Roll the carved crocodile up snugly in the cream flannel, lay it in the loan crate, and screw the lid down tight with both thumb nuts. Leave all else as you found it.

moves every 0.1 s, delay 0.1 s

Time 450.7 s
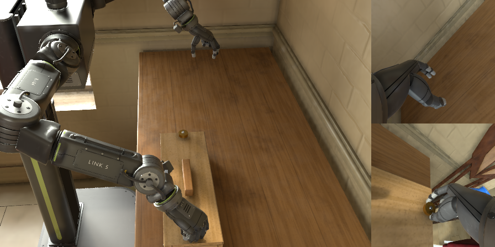C538 R502695393500600501592500462006t501527604i525555606m506538558r492535552l482534546e411623408 L515675573500600500400500504060t512497604i520425606m506424605r492466555l482467550e458623643

Ri496491497
Rt505508499i496490497
Rt501502500i499495499
Rt497497500i502501499
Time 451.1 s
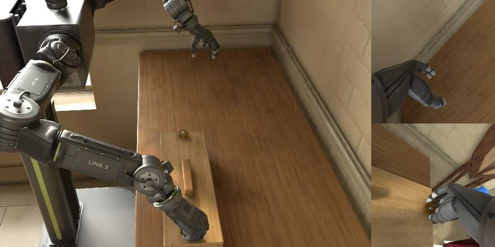C538 R502695393500600501592500462008t500526604i526555605m506538558r492535552l482534546e411623408 L515675573500600500400500504060t512497604i520425606m506424605r492466555l482467550e458623643

Rt497496500i502502499
Rt501494500i498504500
Rt508493500i493505500
Rt512494500i488505500
Rt512496500i489503500
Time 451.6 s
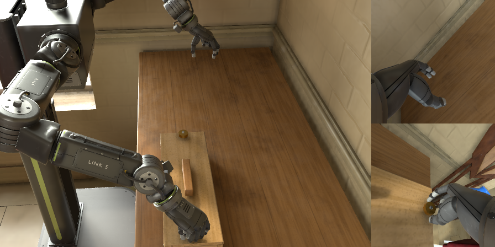C538 R502695393500600501592500462016t504520604i522560605m506538558r492535552l482534546e411623408 L515675573500600500400500504060t512497604i520425606m506424605r492466555l482467550e458623643

Rt499500500i500500501m500500501
R499499501t502499500i497500500m500499504r500500502l500500501
hold
Rt504503500i496499499r500499504l501499503
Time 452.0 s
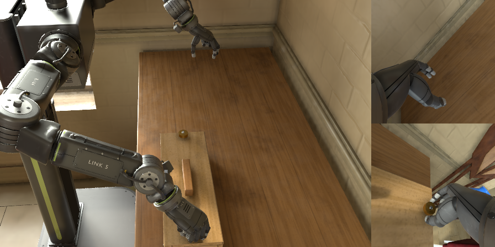C538 R502695393500600501592500462019t511517604i514562605m506537561r492535553l482534547e411623408 L515675573500600500400500504060t512497604i520425606m506424605r492466555l482467550e458623643

Rt502505500i499496500
hold
Rt501503500i500496500
Rt501501500i500498500
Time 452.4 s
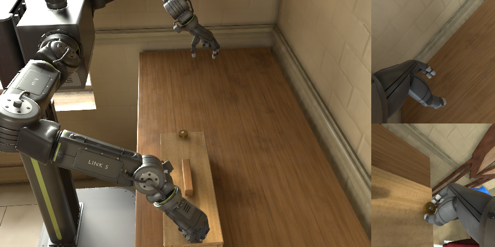C538 R502695393500600501592500462013t512522604i513558605m506537560r492534554l482533548e411623408 L515675573500600500400500504060t512497604i520425606m506424605r492466555l482467550e458623643

Rt501506499i501494499m500500499r500500498l500500499
Rt501508498i501492498m500500497l500500498
Rr500500497
Rt501509498i501491498m500500497l500500498
Rm500500497r500500498l500500498
Rr500500498
Rm500500497r500500498l500501498
R499499501
